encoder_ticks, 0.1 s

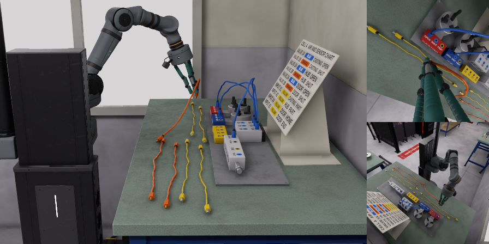R joints 20 35 26 83 -30 63 -56, 435 -480 988, 2 -36 -93, -17 -92 35, 18. Torso joints 684. Base. Camera -1540 -414 1444, 96 -1 -29, -1 -100 -1
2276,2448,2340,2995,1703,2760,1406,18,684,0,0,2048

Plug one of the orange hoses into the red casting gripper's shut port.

2285,2429,2398,2948,1626,2727,1409,0,684,0,0,2048
